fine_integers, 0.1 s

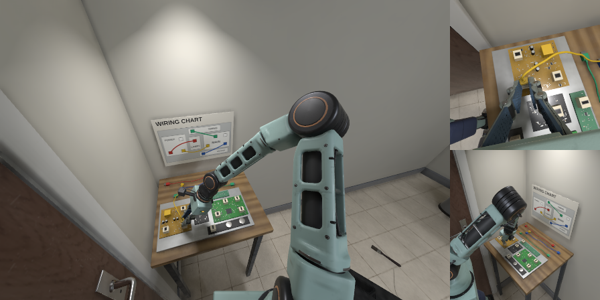R 356 308 78, -3 50 -86, 96 26 12, 17. Base. Camera 7 135 718, 80 0 -60, 0 -100 0
35568,30799,7755,-16278,-22089,-5659,1685,0,0,0

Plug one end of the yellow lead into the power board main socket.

35707,30804,7448,-16354,-21458,-4591,0,-7,-14,0
